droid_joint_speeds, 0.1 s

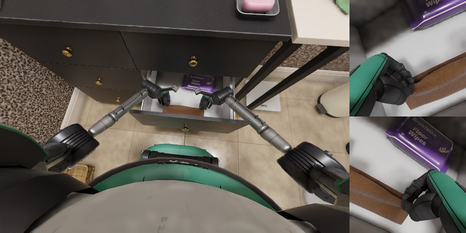R joints 29 24 -49 74 28 -53 43, 435 -101 451, -40 20 -89, 91 -1 -41, 0, tips 17 44 122, 20 59 126, 4 58 126, -12 51 122, -27 54 109. L joints 26 19 -41 73 25 -55 37, 441 95 452, -40 -20 -90, -91 0 40, 0, tips 16 -43 123, 21 -58 126, 4 -55 125, -12 -50 122, -28 -52 110. Torso joints 160. Base. Head 6 60. Camera 160 7 1169, 28 5 -96, 10 -99 -2

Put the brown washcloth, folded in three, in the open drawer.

[0.11, -0.13, 0.00, -0.31, 0.06, 0.11, -0.13, 1.00, 0.000, 0.000, 0.000, 0.000, 0.000, 0.000, 0.000, 0.000, 0.000, 0.000, 0.000, 0.000, 0.000, 0.000, 0.000, 0.17, -0.14, -0.02, -0.33, 0.04, -0.01, -0.09, 1.00, 0.000, 0.000, 0.000, 0.000, 0.000, 0.000, 0.000, 0.000, 0.000, 0.000, 0.000, 0.000, 0.000, 0.000, 0.000, 0.000, 0.000, 0.000, 0.00, 0.00, 0.00]
